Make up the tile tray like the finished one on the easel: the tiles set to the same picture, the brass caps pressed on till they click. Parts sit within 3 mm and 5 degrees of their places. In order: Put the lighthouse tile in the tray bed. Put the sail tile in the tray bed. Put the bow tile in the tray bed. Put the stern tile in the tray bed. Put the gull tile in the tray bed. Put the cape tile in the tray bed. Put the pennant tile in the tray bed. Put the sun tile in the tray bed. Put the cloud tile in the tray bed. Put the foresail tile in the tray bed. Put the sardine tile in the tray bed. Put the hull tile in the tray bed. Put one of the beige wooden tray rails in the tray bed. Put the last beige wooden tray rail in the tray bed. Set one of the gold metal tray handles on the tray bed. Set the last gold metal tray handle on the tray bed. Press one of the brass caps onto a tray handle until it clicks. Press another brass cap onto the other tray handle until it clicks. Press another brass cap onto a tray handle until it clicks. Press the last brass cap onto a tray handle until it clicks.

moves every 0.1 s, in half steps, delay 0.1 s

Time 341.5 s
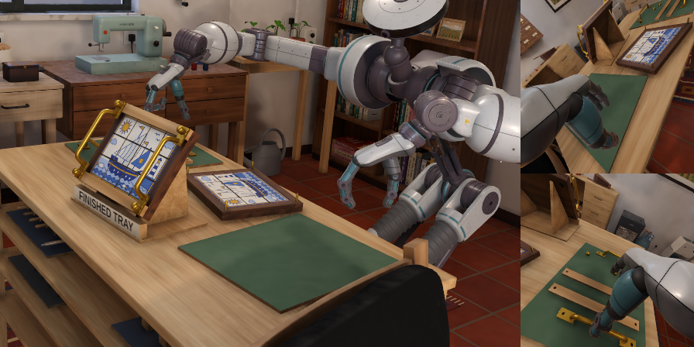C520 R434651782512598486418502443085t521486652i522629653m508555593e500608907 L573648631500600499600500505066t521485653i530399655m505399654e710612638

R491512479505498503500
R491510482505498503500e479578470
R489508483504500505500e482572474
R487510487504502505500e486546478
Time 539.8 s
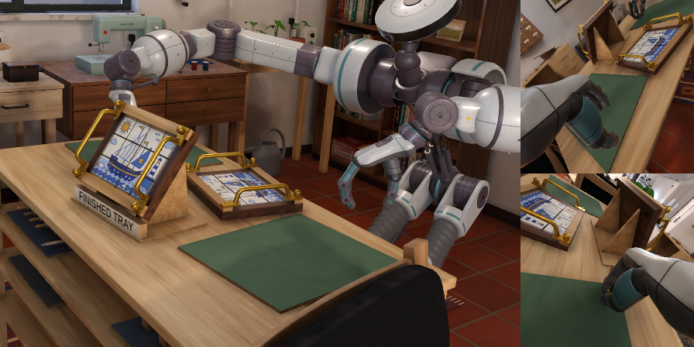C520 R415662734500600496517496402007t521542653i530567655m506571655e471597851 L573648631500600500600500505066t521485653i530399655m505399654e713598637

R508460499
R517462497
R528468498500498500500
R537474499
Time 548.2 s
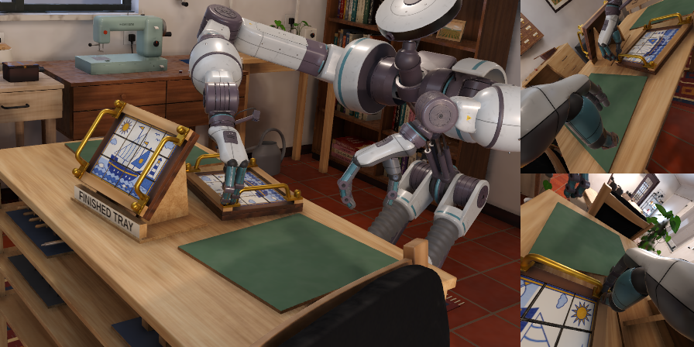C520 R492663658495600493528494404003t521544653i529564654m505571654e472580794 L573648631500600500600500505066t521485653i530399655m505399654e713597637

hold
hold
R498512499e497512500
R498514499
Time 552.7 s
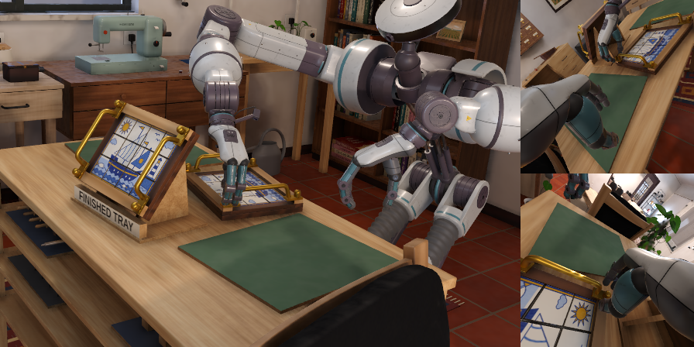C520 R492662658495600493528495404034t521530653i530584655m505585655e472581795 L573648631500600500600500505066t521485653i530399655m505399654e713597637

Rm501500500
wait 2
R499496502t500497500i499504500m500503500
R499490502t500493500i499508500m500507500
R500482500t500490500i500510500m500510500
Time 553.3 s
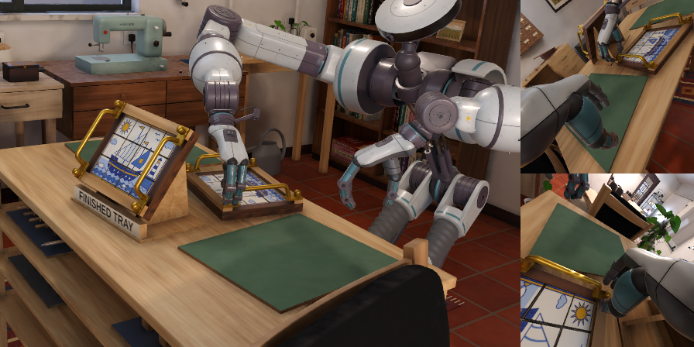C520 R492662658495600493528495404037t521530653i530587654m506587655e472581795 L573648631500600500600500505066t521485653i530399655m505399654e713597637

R500478500t500489500i500510500m500510500
R500470500t500489500i500510500m500510500
R498464499t500491500i500508500m500508500
R498458499
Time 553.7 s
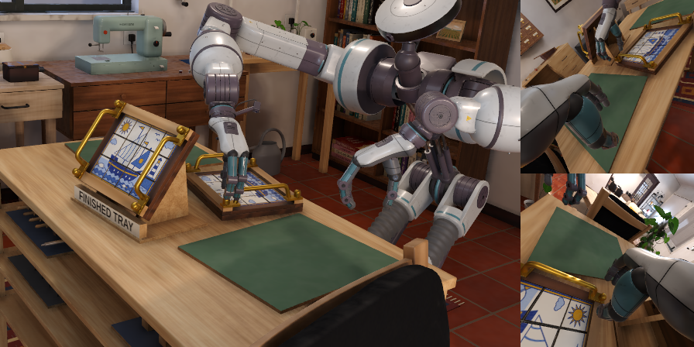C520 R492656658495600493528495404063t521516653i530600654m506600655e472579796 L573648631500600500600500505066t521485653i530399655m505399654e713597637

R499454502
R496458509
R493468520
R489482534
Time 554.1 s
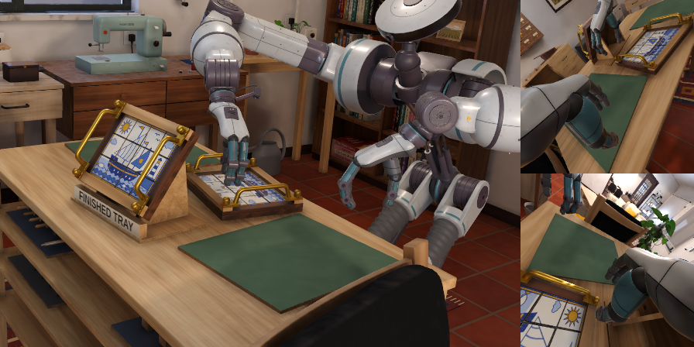C520 R491647660495600493528495404070t521513653i530603654m506603655e473575799 L573648631500600500600500505066t521485653i530399655m505399654e713597637

R485492546501502498500
R481498558503504500500
R478500565
R478500577501504498500
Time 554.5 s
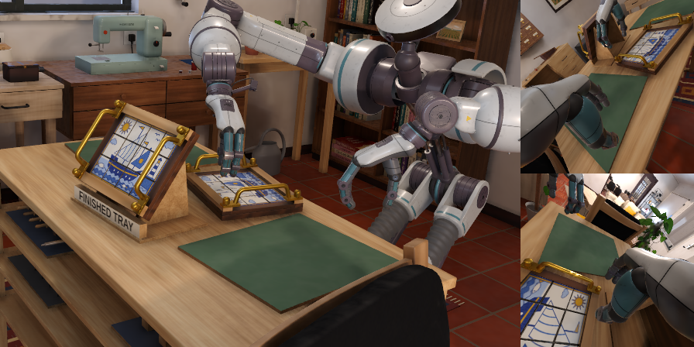C520 R488646670494600494527495404070t521513653i530603654m506603655e472574807 L573648631500600500600500505066t521485653i530399655m505399654e713597637

R474500589501504498500
R468500597501504498500
R463498601503504500500
R461500600504506498500e504532598
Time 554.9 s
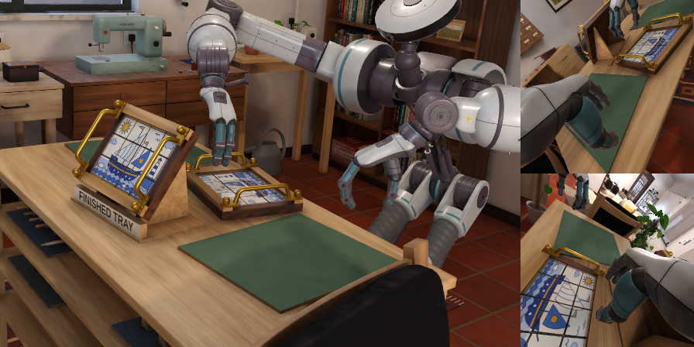C520 R482646689495600494524495403070t521513653i530603654m506603655e471577826 L573648631500600500600500505066t521485653i530399655m505399654e713597637

R461500597
R461502597504504498500
R463500601504506498500
R466500601504506498500
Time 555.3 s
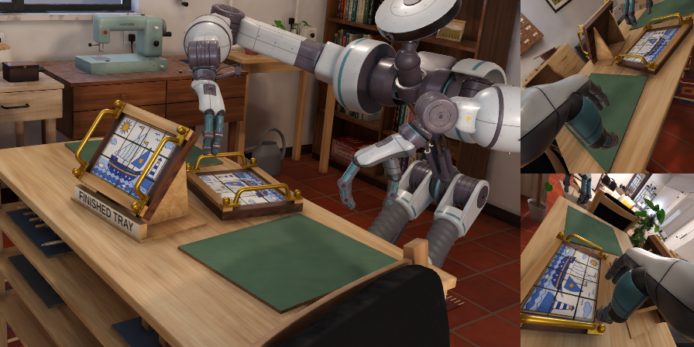C520 R474646710496600495520496402070t521513653i530603654m506603655e473584848 L573648631500600500600500505066t521485653i530399655m505399654e713597637

R466500601501504498500
R463500601501504498500
R463500601504506498500
R463500601504506498500
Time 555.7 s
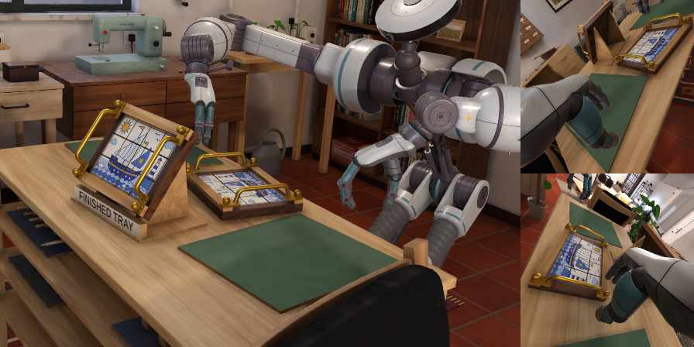C520 R466646732497600495517496401070t521513653i530603654m506603655e479593868 L573648631500600500600500505066t521485653i530399655m505399654e713597637

R464500600504504498500
R467502602504504498500
R469502600504506498500
R467500599504506498500
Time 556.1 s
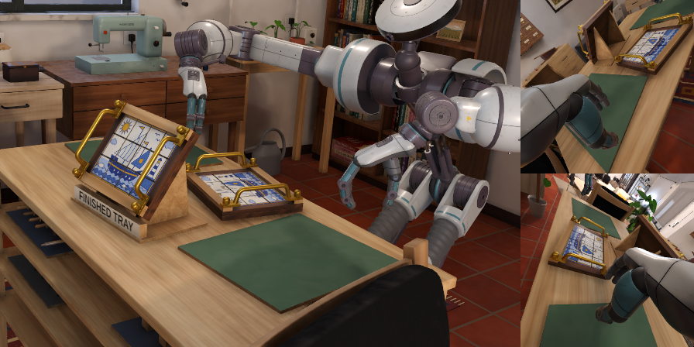C520 R458646756498600497512497401070t521513653i530603654m506603655e489607889 L573648631500600500600500505066t521485653i530399655m505399654e713597637

R464500597504506498500
R463500598e540542548
R463500598504504498500
R466498593504506498500
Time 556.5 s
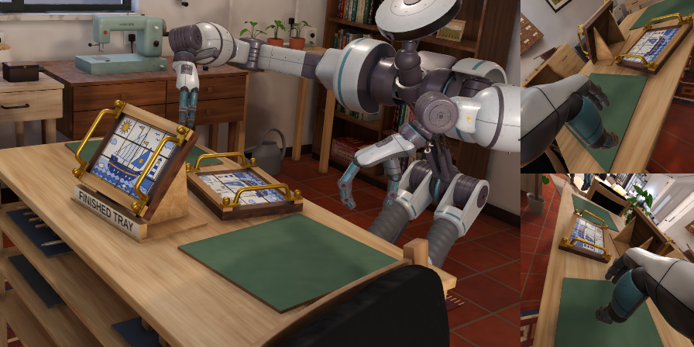C520 R451646777499600498509498400070t521513653i530603654m506603655e499617899 L573648631500600500600500505066t521485653i530399655m505399654e713596637

R469498589
R474498579503504500500
R475496570503504500500
R477496560e518512515
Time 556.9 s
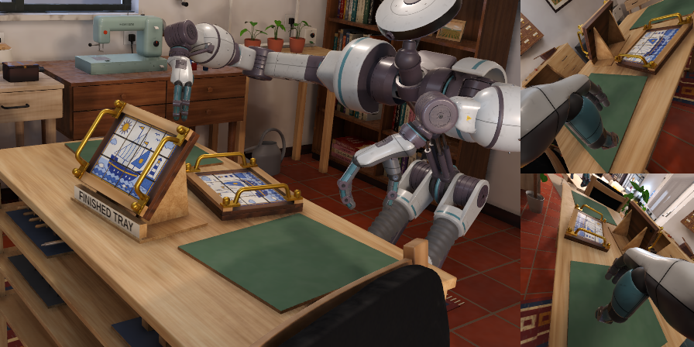C520 R445646794499600499505499400070t521513653i530603654m506603655e506626905 L573648631500600500600500505066t521485653i530399655m505399654e713596637

R480498549503502500500
R485498538
R488496528
R492500521
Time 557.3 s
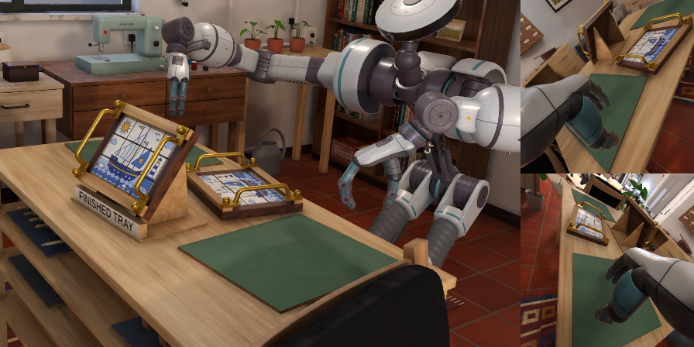C520 R442645803500600499505499400070t521513653i530603654m506603655e508627907 L573648631500600500600500505066t521485653i530399655m505399654e713597637

R494500515
R497500508
hold
hold
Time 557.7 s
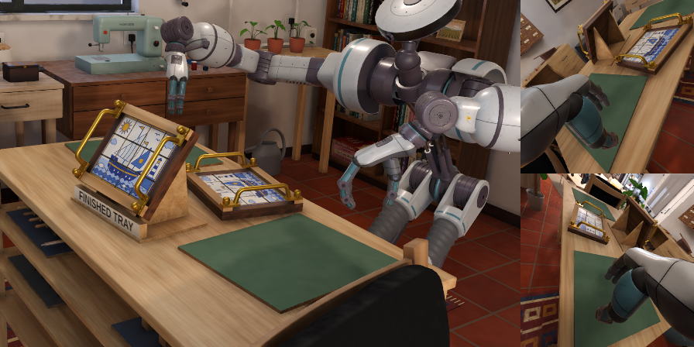C520 R441645805500600499505500400070t521513653i530603654m506603655e509628908 L573648631500600500600500505066t521485653i530399655m505399654e713597637

hold
hold
hold
hold
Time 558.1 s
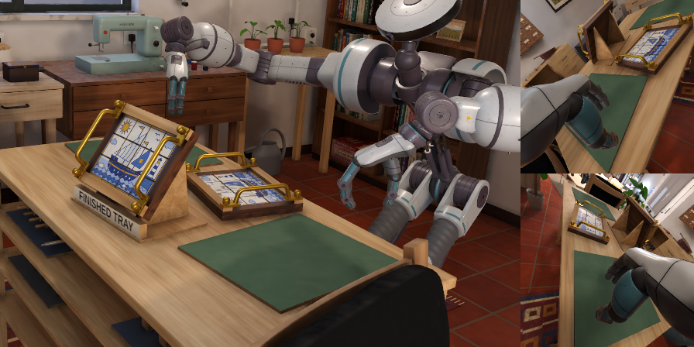C520 R441645805500600500505500400070t521513653i530603654m506603655e509628907 L573648631500600500600500505066t521485653i530399655m505399654e713597637

hold
hold
hold
hold
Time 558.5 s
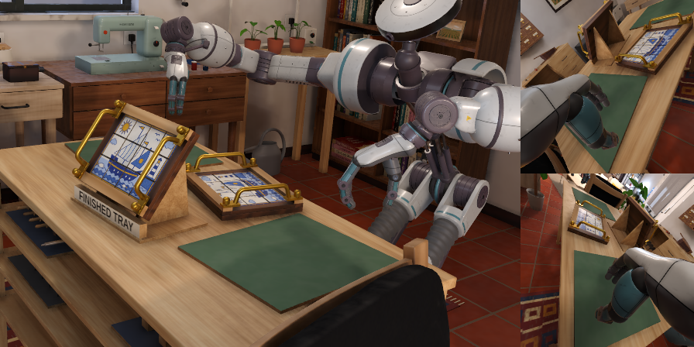C520 R441645805500600500505500400070t521513653i530603654m506603655e509628907 L573648631500600500600500505066t521485653i530399655m505399654e713597637

done
